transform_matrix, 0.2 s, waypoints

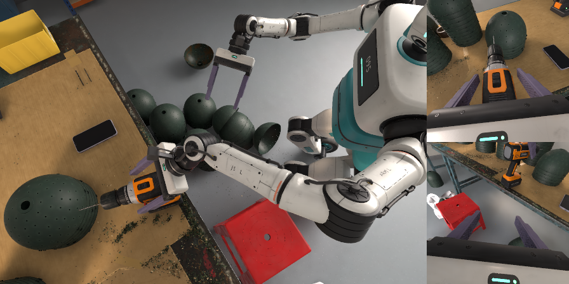R 538 72 122, 14 81 -57, 99 -17 0, 94. L 701 441 180, 64 39 -66, 51 -86 -1, 102. Camera 460 529 861, 9 -37 -92, -98 -21 -1
right matrix: 0.097 0.986 0.138 0.538 0.560 -0.168 0.811 0.072 0.823 -0.002 -0.568 0.122; gripper: 0.094
left matrix: 0.573 0.514 0.639 0.701 0.338 -0.858 0.387 0.441 0.747 -0.006 -0.665 0.180; gripper: 0.102

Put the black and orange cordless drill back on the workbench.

right matrix: 0.095 0.985 0.142 0.539 0.552 -0.171 0.816 0.072 0.829 0.000 -0.560 0.122
left matrix: 0.579 0.513 0.633 0.664 0.344 -0.858 0.381 0.420 0.739 -0.003 -0.674 0.215; gripper: 0.128
